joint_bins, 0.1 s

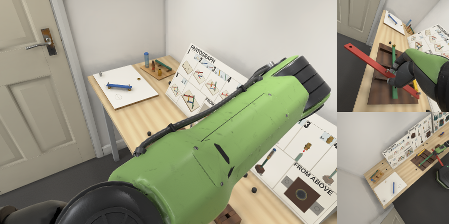R joints -57 104 118 -38 117, 384 -411 102, 0 0 -100, 96 -28 0, 12, tips 15 32 125, 21 59 125, 4 59 125, -13 57 121. Torso joints 749. Base. Camera -48 -175 755, 69 -34 -64, -45 -90 0

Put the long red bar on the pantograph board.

126 130 130 123 135 1 128 128 128 128 128 128 128 128 128 128 128 128 128 128 128 128
